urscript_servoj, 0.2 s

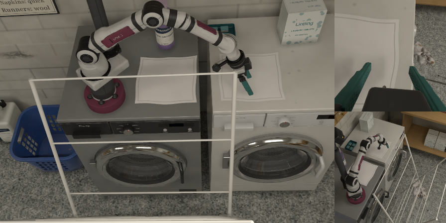R joints -43 53 73 -10 36 -9, 435 408 934, 29 27 -92, 69 -72 1, 75. Camera 947 -393 2106, -46 34 -82, 69 72 -8
servoj([-0.7557, 0.9204, 1.2768, -0.1711, 0.6267, -0.1624])
rq_move(16)

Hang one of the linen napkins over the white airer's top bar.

servoj([-0.8158, 0.9463, 1.2191, -0.2147, 0.6360, -0.0725])
rq_move(0)
